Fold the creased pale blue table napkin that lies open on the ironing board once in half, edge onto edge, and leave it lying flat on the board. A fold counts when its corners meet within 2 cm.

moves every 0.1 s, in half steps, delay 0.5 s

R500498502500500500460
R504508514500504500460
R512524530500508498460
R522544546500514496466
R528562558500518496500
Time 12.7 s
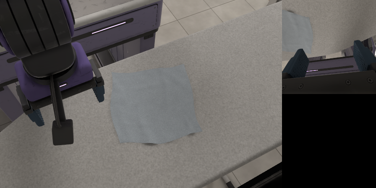C560 R473605305500600501410500456094e446470359

R528570560500520496500
R526576560502522496500
R522574550502520496500
R516566540500518496500
R512552528500514498500
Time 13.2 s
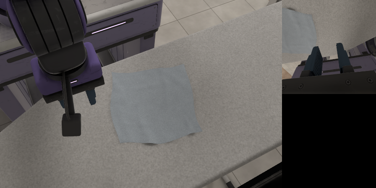C560 R476612312501600501407502463032e449471357

R508540520500510498500
R504524510
hold
hold
hold
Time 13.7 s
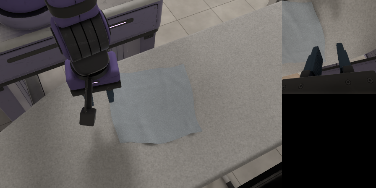C560 R482632325504600501402505481032e462480345

hold
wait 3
R500498504
R502500506
R502504508
R504506508
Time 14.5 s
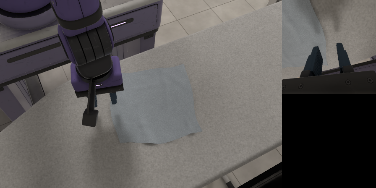C560 R483636326505600501401505484032e466484339

R504508510
R504508510500502500500
R504506508
R504506508
R504508508
R502508508
R502506506
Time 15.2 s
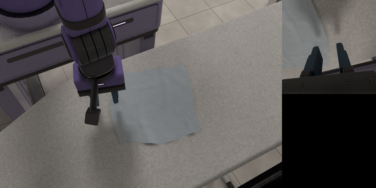C560 R484638328505600501401505484032e468485339

R502506506
R502506506
R502508506
R502508506
R502508506
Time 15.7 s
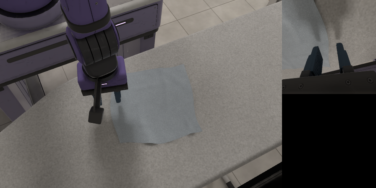C560 R485640329505600501401505485032e470487337

R502506506
R502506504
R500506502
R500508502
R500510502
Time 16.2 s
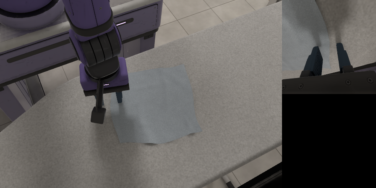C560 R486643331505600501401505485032e473489335

R500510502
R498510502
R498510502
R500510502
R500510502
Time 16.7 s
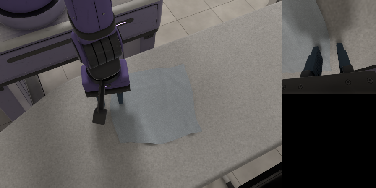C560 R486645331505600501401505485032e474491333

R500498502
hold
hold
hold
hold
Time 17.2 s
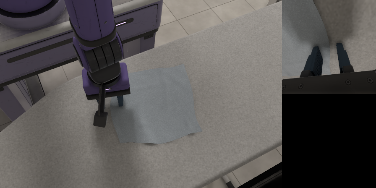C560 R486648331505600501401505485032e476494331

hold
R502500502500500500497
R504500502500500500492
R508500502
R508500502500500498495
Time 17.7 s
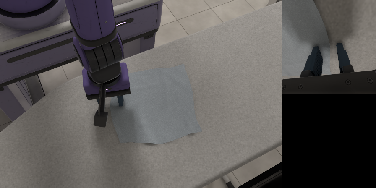C560 R486648331505600501401505485032e476494331

R506500502
R504500502500502500493
R506500502
R504498502500500500497
R502498502
R500498502500500500497
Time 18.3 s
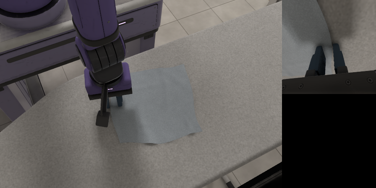C560 R487648331505600501401505484019e476494331

hold
R498496502500500500505
hold
R500496502500500500494
hold
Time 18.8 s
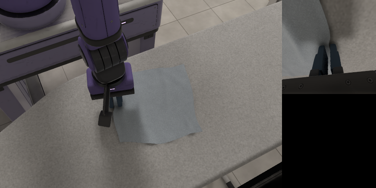C560 R488648331505600501401505485009e477494332

hold
hold
hold
hold
R508484504498500504500
